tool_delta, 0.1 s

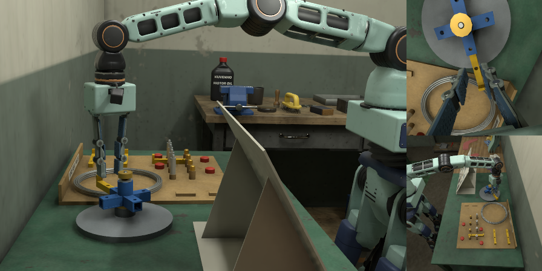R -194 294 1024, 0 100 0, -81 0 -58, 28. Base. Camera 1249, 1 21 98, 100 -4 0

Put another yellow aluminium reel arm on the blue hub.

R484487488501497504500 B500500500
